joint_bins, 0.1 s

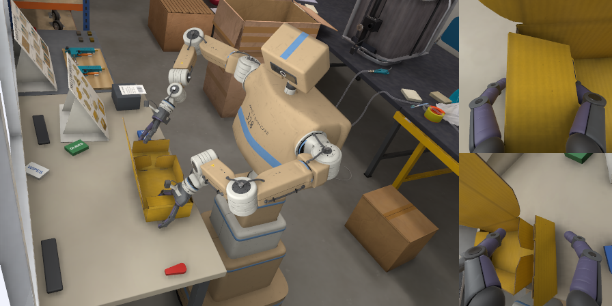R joints 94 69 -122 127 -12 -27 -128, 443 -253 900, 66 41 -63, -8 -80 -60, 102, tips 0 -59 146, 0 59 147. L joints 75 7 -95 92 -73 -54 -108, 470 62 817, 61 -6 -79, -10 -100 0, 91, tips 0 53 146, 0 -54 146. Torso joints 473. Base. Camera 862 961 1942, -44 -64 -62, -89 41 21

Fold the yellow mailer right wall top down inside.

113 125 126 122 151 129 118 206 128 128 128 128 128 128 128 128 128 128 128 128 128 194 128 129 128 128 128 128 128 128 128 128
